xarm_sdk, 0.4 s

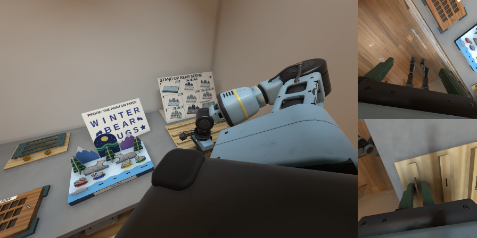R 225 -513 37, 1 1 -100, 77 -64 0, 19. L 494 125 331, 0 0 -100, 0 -100 0, 110. Base. Head -63 34. Camera 116 -79 541, 37 -74 -56, -89 -45 0
right.set_servo_cartesian([224.9, -512.6, 37.0, 179.8, -0.7, 50.3])
right.set_gripper_position(148)
left.set_servo_cartesian([493.6, 124.6, 330.8, 179.9, -0.1, 0.0])
left.set_gripper_position(850)
base.move(0.0, 0.0, 0.0)
head.move(-63.4, 34.0)

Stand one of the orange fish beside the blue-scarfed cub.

right.set_servo_cartesian([224.9, -513.0, 37.9, 179.8, -0.7, 50.3])
right.set_gripper_position(0)
base.move(0.2, 0.1, 0.0)
